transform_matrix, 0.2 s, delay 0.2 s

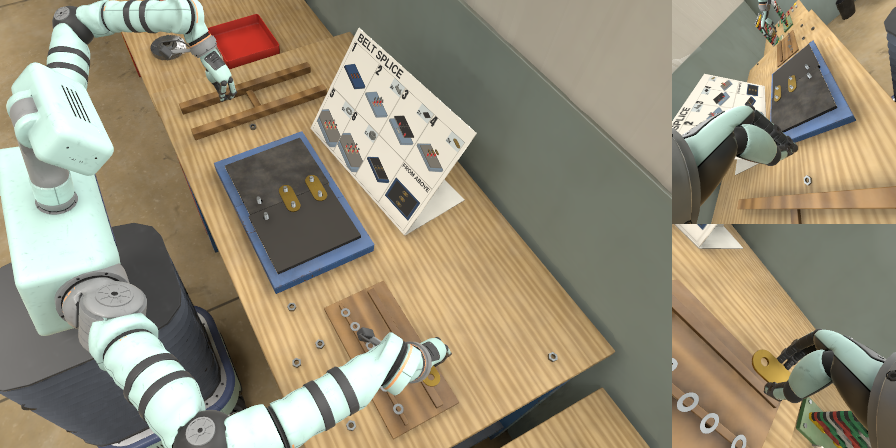R 578 -510 947, 0 0 -100, 100 5 0, 30, tips 12 17 104, 18 59 106, 3 60 105. L 471 270 1004, -1 1 -100, -42 91 1, 0, tips 11 -40 102, 18 -37 104, 3 -41 105. Base. Camera 290 -717 1887, 25 50 -83, 90 -44 0
right matrix: -0.054 0.999 0.000 0.578 0.999 0.054 -0.003 -0.510 -0.003 0.000 -1.000 0.947; gripper: 0.030; thumb: 0.012 0.017 0.104; index: 0.018 0.059 0.106; middle: 0.003 0.060 0.105
left matrix: -0.907 -0.421 -0.012 0.471 -0.421 0.907 0.009 0.270 0.007 0.013 -1.000 1.004; gripper: 0.000; thumb: 0.011 -0.040 0.102; index: 0.018 -0.037 0.104; middle: 0.003 -0.041 0.105
base: 0.000 0.000 0.000

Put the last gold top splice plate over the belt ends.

right matrix: -0.046 0.999 -0.001 0.557 0.999 0.046 -0.001 -0.429 -0.001 -0.001 -1.000 0.951; gripper: 0.015; thumb: 0.014 0.028 0.103; index: 0.017 0.052 0.103; middle: 0.003 0.055 0.104
left matrix: -0.907 -0.421 -0.011 0.470 -0.421 0.907 0.007 0.270 0.007 0.011 -1.000 1.004; thumb: 0.014 -0.047 0.099; index: 0.017 -0.033 0.102; middle: 0.004 -0.037 0.103
